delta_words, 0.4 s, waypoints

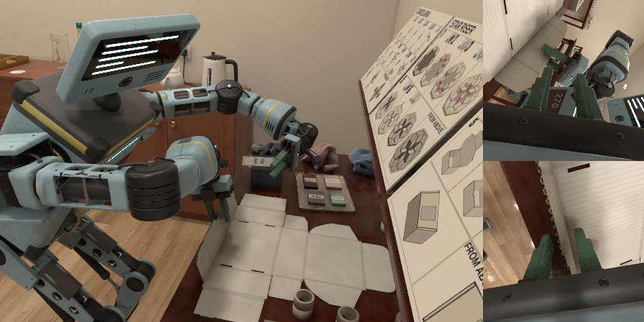R -37 615 912, 27 96 -6, 94 -27 -21, 30. L 120 524 1049, -56 23 -80, -5 -97 -24, 30. Base. Camera 669, 2 43 90, 100 -4 0

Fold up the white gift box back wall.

R left 16 away 4 L right 1 B515500500
